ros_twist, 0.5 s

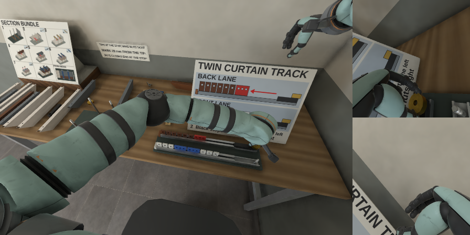R 606 -232 339, 21 2 -98, 97 9 21, 26, tips 13 20 105, 18 58 106, 4 59 105. L 433 -230 53, -1 0 -100, -71 71 1, 8, tips 0 -24 105, 25 -53 106, 6 -38 58. Base. Head 12 46. Camera 123 14 549, 61 14 -78, 20 -98 -2

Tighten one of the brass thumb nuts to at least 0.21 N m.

right_twist: {linear: {x: 0.000, y: 0.000, z: 0.000}, angular: {x: 0.00, y: 0.00, z: 0.00}}
right_gripper: {position: 0.026}
right_thumb: {thumb_x: 0.000, thumb_y: 0.000, thumb_z: 0.000}
right_index: {index_x: 0.000, index_y: 0.000, index_z: 0.000}
right_middle: {middle_x: 0.000, middle_y: 0.000, middle_z: 0.000}
left_twist: {linear: {x: 0.000, y: 0.000, z: 0.000}, angular: {x: 0.00, y: 0.00, z: 0.00}}
left_gripper: {position: 0.015}
left_thumb: {thumb_x: -0.005, thumb_y: 0.036, thumb_z: 0.002}
left_index: {index_x: 0.004, index_y: -0.031, index_z: 0.005}
left_middle: {middle_x: 0.000, middle_y: 0.000, middle_z: 0.000}
cmd_vel: {linear: {x: 0.000, y: 0.000}, angular: {z: 0.000}}
head: {pan: 0.00, tilt: 0.00}
